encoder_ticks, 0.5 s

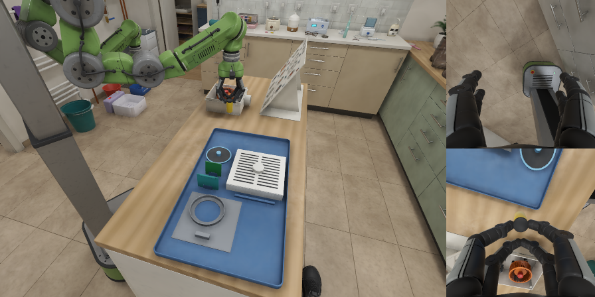R joints 19 -14 82 47 111 157 -50, 474 -338 154, -1 0 -100, -80 61 1, 19, tips 18 -17 146, 18 18 146, -18 5 146, -18 -5 146. L joints 14 -35 58 90 61 -149 138, 373 268 56, 0 0 -100, 0 -100 0, 126, tips 18 74 147, 18 -74 147, -18 -74 147, -18 74 147. Torso joints 792. Base. Camera -90 -942 581, 51 58 -64, 76 -65 1
2269,1887,2986,2587,3315,3837,1474,19,18,-17,146,18,18,146,-18,5,146,-18,-5,146,2202,1655,2711,3067,2744,349,3615,126,18,74,147,18,-74,147,-18,-74,147,-18,74,147,792,0,0,2048

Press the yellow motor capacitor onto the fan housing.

2121,2117,2840,2451,3445,3691,1703,4,18,2,137,18,-9,133,-18,-22,129,-18,22,129,2202,1659,2707,3076,2763,328,3632,126,18,74,147,18,-74,147,-18,-74,147,-18,74,147,789,0,0,2048
